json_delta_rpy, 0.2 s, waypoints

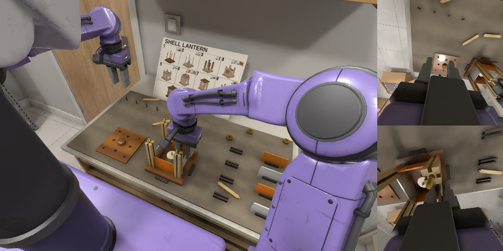R 390 14 111, 0 0 -100, -1 -100 0, 24. L 520 342 218, 0 0 -100, 0 -100 0, 40. Base. Camera 39 -136 626, 65 26 -71, 40 -92 3

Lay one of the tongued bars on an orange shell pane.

{"right": {"position": {"x": -0.3, "y": -0.7, "z": 58.9}, "rotation": {"roll": -0.1, "pitch": 0.1, "yaw": -0.1}, "grip": 0.34}, "left": {"position": {"x": -0.4, "y": -0.3, "z": 0.0}}, "base": {"forward": 0.1, "left": 0.0, "turn_left": 0.0}}
